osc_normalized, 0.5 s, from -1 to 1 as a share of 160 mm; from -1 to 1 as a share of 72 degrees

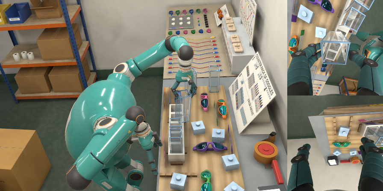R 298 -386 267, 25 0 -97, 0 100 0, 126, tips 0 -75 146, 12 74 147, -12 74 147. L 411 22 266, -7 -8 -99, -93 -35 10, 53, tips 0 34 145, 12 -36 146, -12 -36 147. Base. Camera 421 -1213 1220, -13 79 -60, 99 9 -11

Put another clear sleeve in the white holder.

[0.000, 0.000, 0.000, 0.000, 0.000, 0.000, -1.00, 0.000, 0.000, 0.000, 0.000, 0.000, 0.000, 0.000, 0.000, 0.000, -0.171, -0.066, -0.160, -0.029, -0.020, -0.244, 0.39, 0.000, 0.000, 0.000, 0.000, 0.000, 0.000, 0.000, 0.000, 0.000, 0.000, 0.000, 0.000]
